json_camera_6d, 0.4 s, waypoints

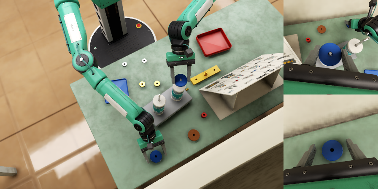R 69 291 1085, 30 84 46, -92 38 -10, 78. L 168 -63 987, 10 89 45, -99 11 1, 55. Base. Camera 1155, -5 -36 -93
{"right": {"position": [0.069, 0.291, 1.085], "rotation": [0.259, 0.392, -0.883, -0.919, 0.380, -0.101], "gripper": 0.078}, "left": {"position": [0.168, -0.063, 0.987], "rotation": [0.041, 0.444, -0.895, -0.994, 0.107, 0.008], "gripper": 0.055}, "base": [0.000, 0.000, 0.000]}

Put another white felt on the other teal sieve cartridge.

{"right": {"position": [0.069, 0.291, 1.085], "rotation": [0.259, 0.392, -0.883, -0.919, 0.380, -0.101], "gripper": 0.078}, "left": {"position": [0.169, -0.054, 1.012], "rotation": [0.040, 0.444, -0.895, -0.994, 0.107, 0.008], "gripper": 0.046}, "base": [0.000, 0.000, 0.000]}
